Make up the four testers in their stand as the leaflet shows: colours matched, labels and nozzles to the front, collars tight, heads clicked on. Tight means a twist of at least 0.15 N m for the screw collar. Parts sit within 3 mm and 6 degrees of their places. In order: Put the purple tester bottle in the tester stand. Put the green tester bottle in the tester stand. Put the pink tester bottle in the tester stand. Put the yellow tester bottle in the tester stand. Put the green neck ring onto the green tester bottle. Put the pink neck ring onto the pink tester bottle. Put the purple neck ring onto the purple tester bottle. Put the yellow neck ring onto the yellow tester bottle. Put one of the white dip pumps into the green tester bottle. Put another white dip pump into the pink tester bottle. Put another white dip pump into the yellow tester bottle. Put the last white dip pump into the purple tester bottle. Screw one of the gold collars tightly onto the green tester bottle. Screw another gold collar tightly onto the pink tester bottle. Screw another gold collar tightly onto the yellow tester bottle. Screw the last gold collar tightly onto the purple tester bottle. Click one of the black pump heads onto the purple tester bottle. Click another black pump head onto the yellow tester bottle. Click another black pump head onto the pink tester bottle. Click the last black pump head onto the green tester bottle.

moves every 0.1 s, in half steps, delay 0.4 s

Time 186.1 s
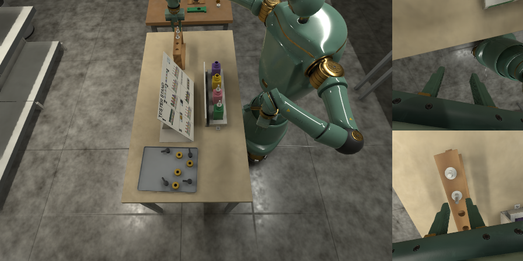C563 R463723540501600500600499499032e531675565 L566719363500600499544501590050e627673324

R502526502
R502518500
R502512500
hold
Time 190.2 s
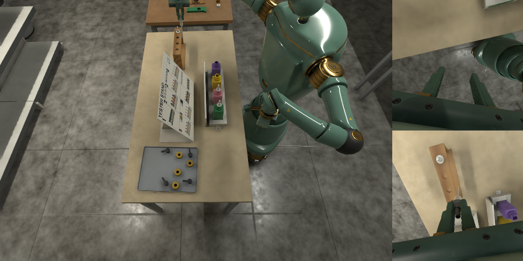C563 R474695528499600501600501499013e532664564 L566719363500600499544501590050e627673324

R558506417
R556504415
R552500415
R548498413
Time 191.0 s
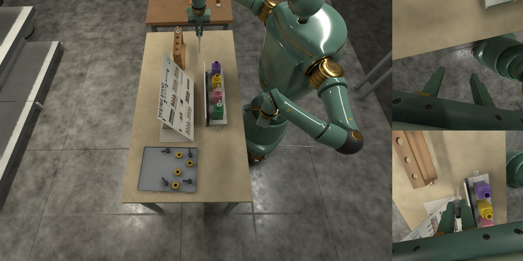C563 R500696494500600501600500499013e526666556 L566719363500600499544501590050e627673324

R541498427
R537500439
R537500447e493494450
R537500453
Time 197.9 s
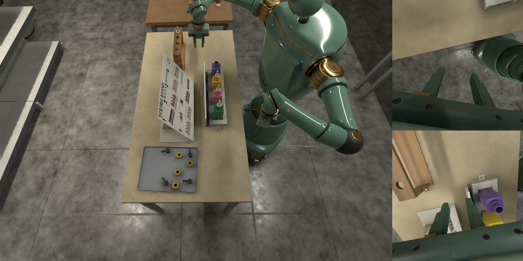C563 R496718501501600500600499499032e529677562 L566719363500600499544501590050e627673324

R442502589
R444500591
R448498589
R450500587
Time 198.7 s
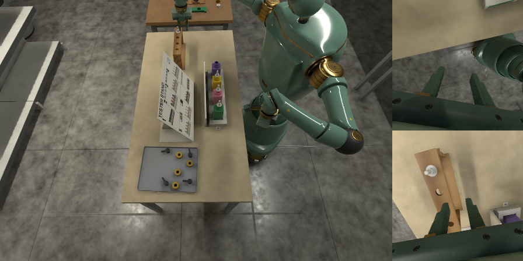C563 R473719539501600500600499499032e536675571 L566719363500600499544501590050e627673324

R494528514
R500528502
R502528498
R500528498
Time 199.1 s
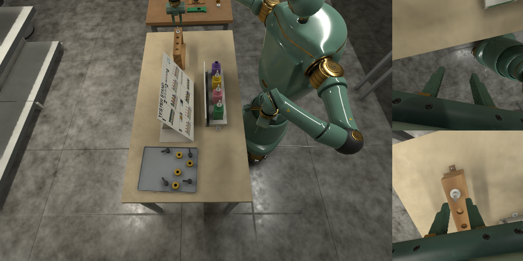C563 R464722554501600500600499499032e534675569 L566719363500600499544501590050e627673324

R500528498
R502526498
R500518500
R500512500
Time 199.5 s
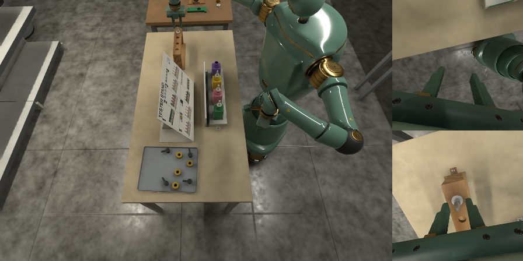C563 R464728555501600500600499499032e534677569 L566719363500600499544501590050e627673324

hold
hold
hold
R500498500500500500494
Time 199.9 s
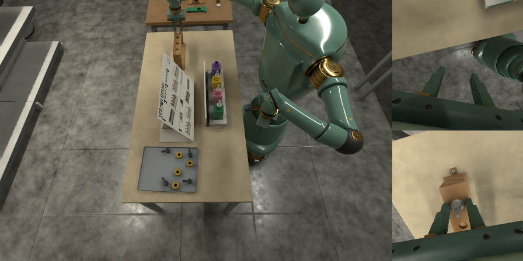C563 R463733555500600500600500499032e534679569 L566719363500600499544501590050e627673324

hold
R502500500500500500494
R502500500
R500498500500500500494
R500498500
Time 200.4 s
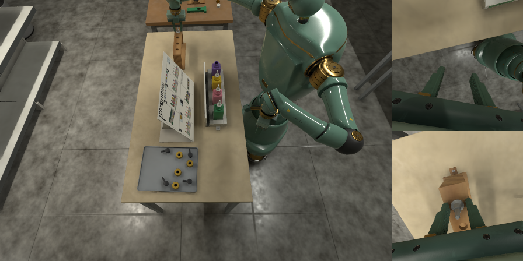C563 R463734554500600500600500499026e534679569 L566719363500600499544501590050e627673324

R502500500500500500495
R502500500
hold
hold
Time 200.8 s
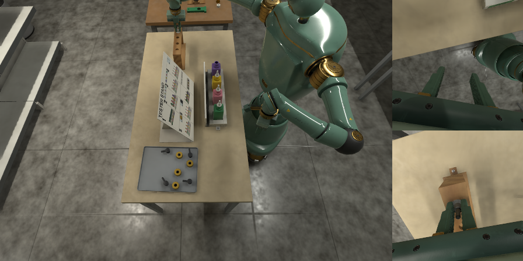C563 R463734554500600500600500499014e534679569 L566719363500600499544501590050e627673324

R502500500500500500496
hold
R502500500500500500504
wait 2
R500494500
R500488500
R500480498
R500474498
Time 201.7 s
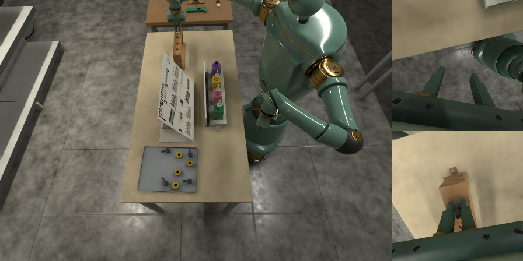C563 R463734554500600500600500499013e534679569 L566719363500600499544501590050e627673324

R500470500
R500466500
R500458498
R500448498
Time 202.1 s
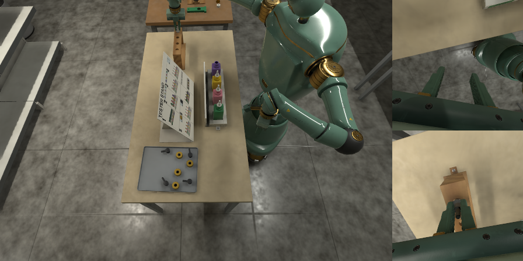C563 R463731554500600500600500499013e534679569 L566719363500600499544501590050e627673324

R500434500
R500426500
R500422500
R504422498
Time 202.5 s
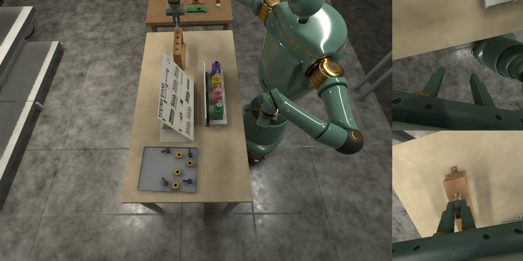C563 R463722554500600500600500499013e534676568 L566719363500600499544501590050e627673324

R510430488
R518440476
R531466451
R545490429
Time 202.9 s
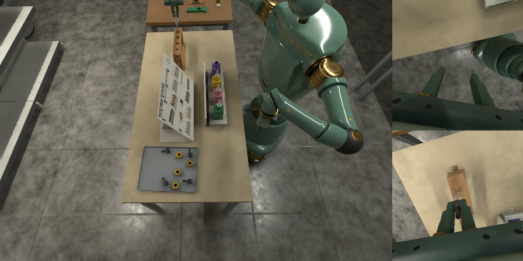C563 R463706554500600500600500499013e533669566 L566719363500600499544501590050e627673324

R556500421
R558500421
R558502419
R556502417
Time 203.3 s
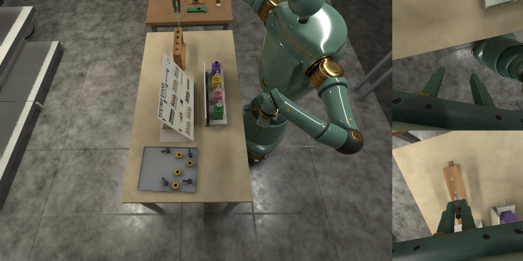C563 R468696546500600501600500499013e533663566 L566719363500600499544501590050e627673324

R556502415
R556502417
R556502419
R558504421
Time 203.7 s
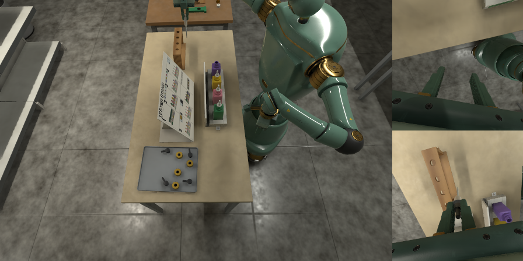C563 R480696528500600501600500499013e535665568 L566719363500600499544501590050e627673324

R551502433
R547500445
R547498451
R551496453
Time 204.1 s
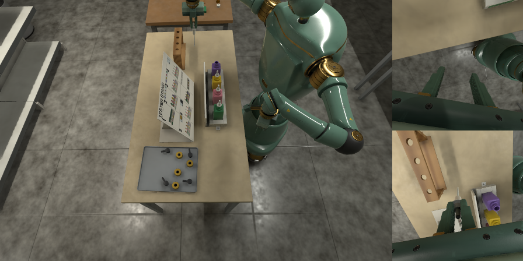C563 R493696510500600501600500499013e533666566 L566719363500600499544501590050e627673324

R551496455
R549496459
R549498459
R549498457
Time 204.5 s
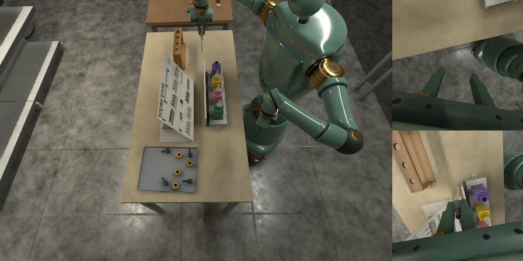C563 R503696498500600501600500499013e529667561 L566719363500600499544501590050e627673324

R549500455
R547500459
R535500471
R522500482
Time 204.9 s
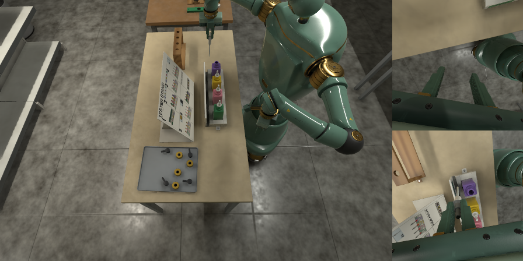C563 R514696488500600501600500499013e525667556 L566719363500600499544501590050e627673324

R512500492
hold
hold
hold
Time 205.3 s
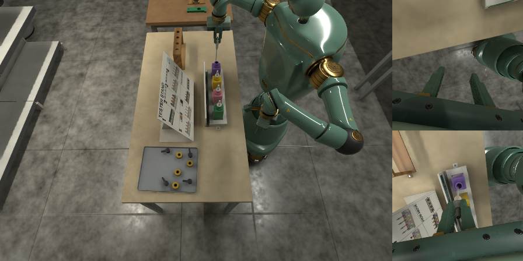C563 R523696481500600501600500499013e521667548 L566719362500600499544501590050e627673324

R500502502
R500506502
R502514500
R502522500
R500532500
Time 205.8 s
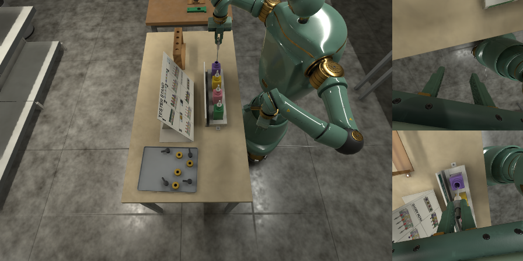C563 R523696480500600500600500499013e521668547 L566719363500600499544501590050e627673324

R500538500
R500542500
R500544500
R500546500
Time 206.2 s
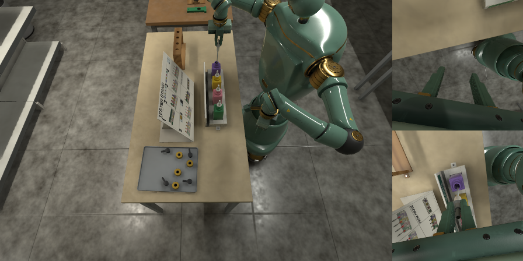C563 R524700480500600500600500499013e521670548 L566719363500600499544501590050e627673324

R502546502
R502542502
R500536500
R500526498
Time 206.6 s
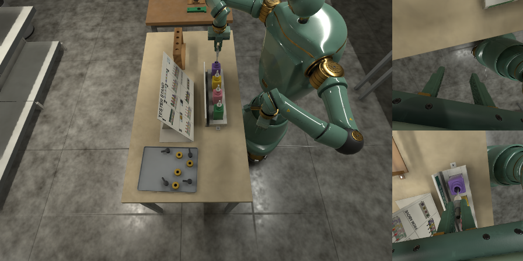C563 R523710480500600500600500499013e521676549 L566719363500600499544501590050e627673324

R502516498
hold
hold
hold
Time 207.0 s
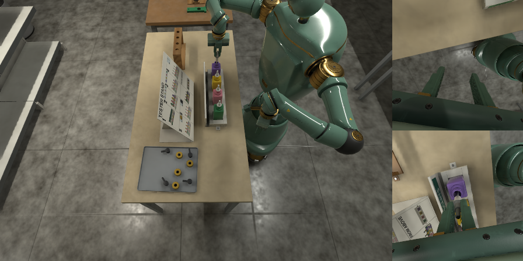C563 R523719480500600500600500499013e522681550 L566719363500600499544501590050e627673324

R502500502
R500502502
R498504504
R498506504
R500512504
R500520502
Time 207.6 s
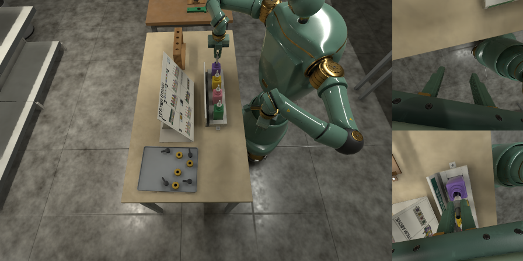C563 R524721480500600500600500499013e522682550 L566719363500600499544501590050e627673324

R500522502
R500522500
R502522500
R502520500
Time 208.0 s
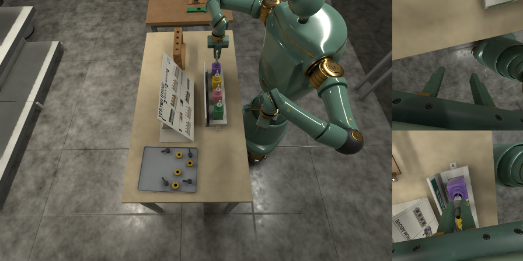C563 R523722481500600500600500499013e522683551 L566719363500600499544501590050e627673324

R500514502
R500510502
hold
hold
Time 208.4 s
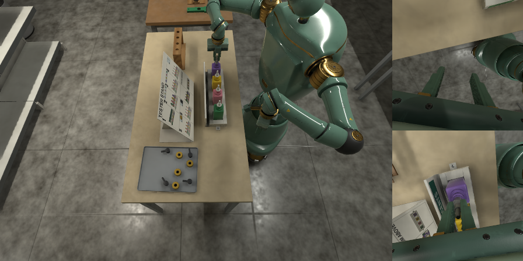C563 R523728481500600500600500499013e523686552 L566719363500600499544501590050e627673324

hold
R500498500500500500519
hold
hold
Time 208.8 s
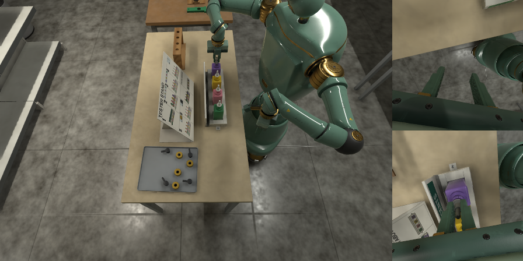C563 R523730481500600500600500499013e523687552 L566719363500600499544501590050e627673324

hold
hold
hold
R502488500
R502474500
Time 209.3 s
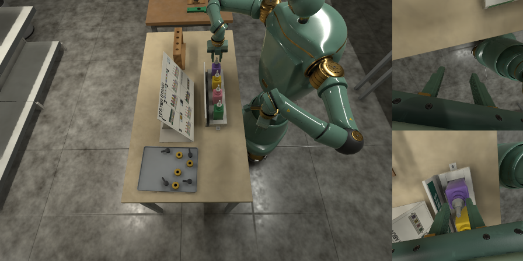C563 R523730481500600500600500499032e523687552 L566719363500600499544501590050e627673324

R500454500
R500440504500500500506
R497448526
R491464554
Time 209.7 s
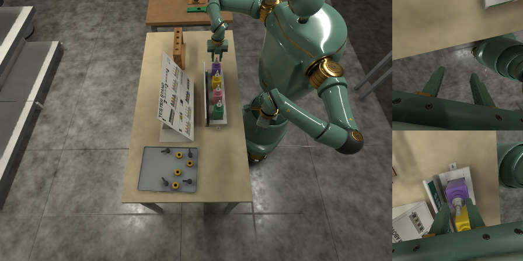C563 R523728481500600500600500499032e523687552 L566719363500600499544501590050e627673324

R486482576
R486494586
R488498584
R490496576502500500505
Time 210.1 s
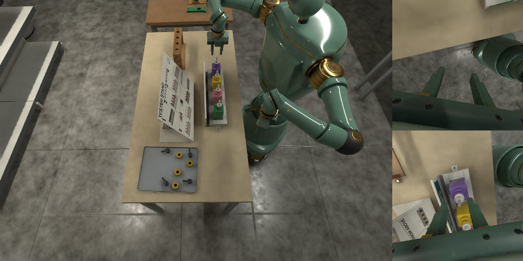C563 R522717485500600500600500499038e523680553 L566719362500600500544501590050e627673324

R493496554
R497498532
R498500514500500500497
hold
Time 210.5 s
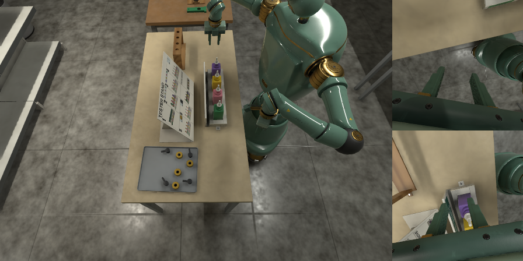C563 R519716503500600500600500499038e535678569 L566719363500600500544501590050e627673324

hold
hold
hold
hold
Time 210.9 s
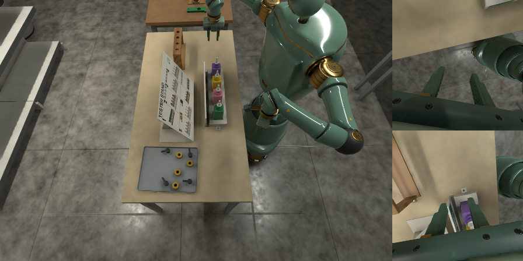C563 R518715509500600500600500499040e541677575 L566719363500600499544501590050e627673324

B500501498
B499504492
B499509484
B499514476
B498519467
B497524459
B497528451
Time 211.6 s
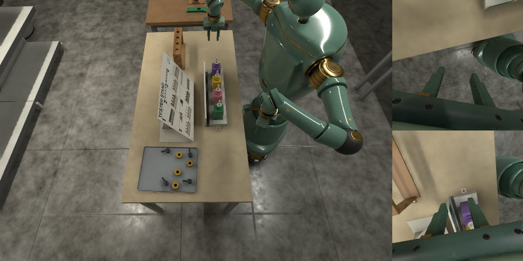C563 R519716509500600500600500498040e543677576 L565719363500600499545501589050e626673324

B497532444
B497536438
B497539433
B497541428
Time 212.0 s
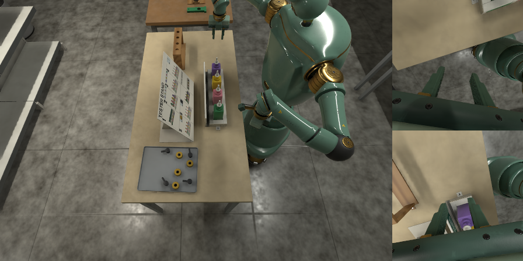C563 R527716512500600500599500488040e557677576 L559719362500600499553501585050e615673317

B496543425
B496545422
R502498498 B497546421
B497547419
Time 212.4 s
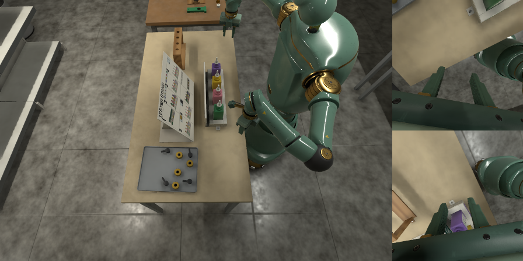C563 R544716516500600500595500470040e585677573 L547719363500600499568501573050e594673308

B497547419
B497546420
B497545421
B496543426
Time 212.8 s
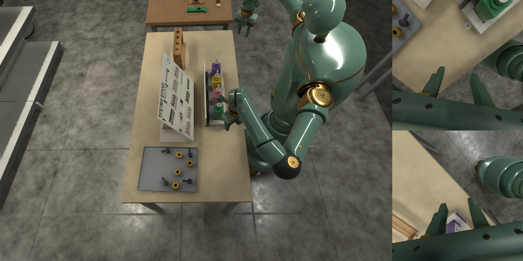C563 R566715517500600500585500448040e619677563 L533719367499600500584501555050e565673303

B496541429
B497538433
B497535439
B497531446
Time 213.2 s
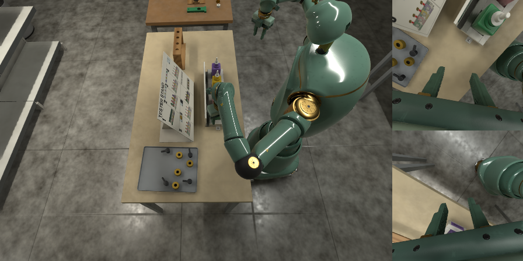C563 R588715512500600500570500429040e650677543 L518719374499600500594501533050e534673304

B498527453
B498524459
B498519467
B498514475
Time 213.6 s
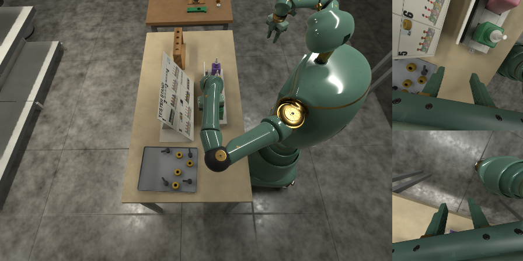C563 R604715503500600500554500416040e673677521 L509719383499600500599501513050e510673311

B499509485
B499504493
hold
hold
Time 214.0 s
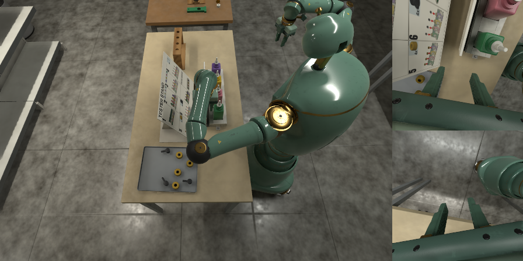C563 R614715497500600500543500410040e684677506 L503719390499600500600501500050e495673318

hold
hold
L498502488
L495506474
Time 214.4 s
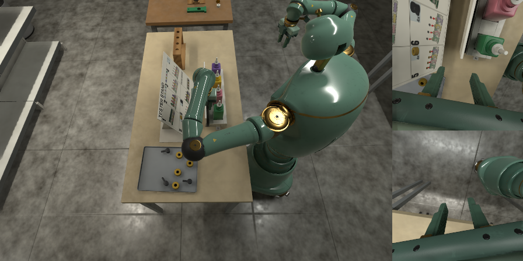C563 R616715495500600500540500408040e686677502 L502719391499600500600501497050e492673320

L487514450
L477520428500498500500
L476524415
L476524413500498500503
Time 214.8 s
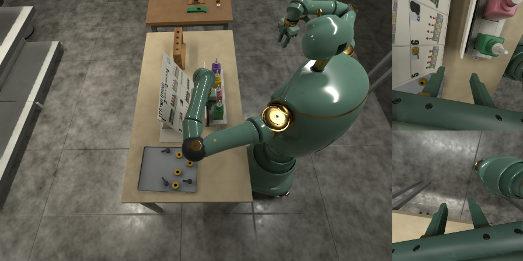C563 R616715495500600500540500408040e686677502 L502719390499600500600501497050e493674319

L478526416
L478530414
L478532416498500500496
L476530419498498500495
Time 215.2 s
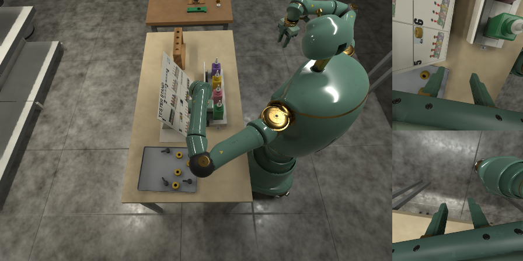C563 R616715495500600500540500408040e686677502 L498723376499600500600501498050e501676304

L476542423e555510455
L475556429
L473570443
L471578457
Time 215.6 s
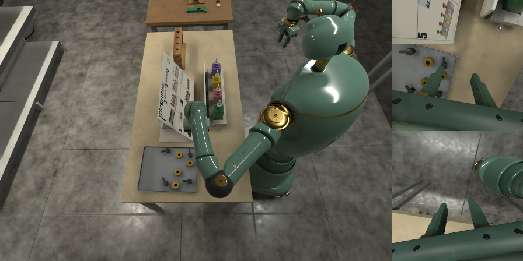C563 R616715495500600500540500408040e686677502 L493730357500600500600500498049e514677288

L475578471500500502500e502512498
L480572480
L488552488
L496536496
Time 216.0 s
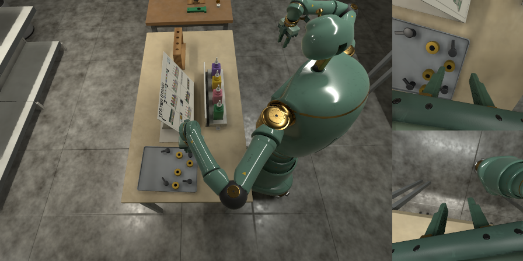C563 R616715495500600500540500408040e686677502 L487742342500600500600500499048e524679281

L500530500
L500528502
L500524502
L502520500
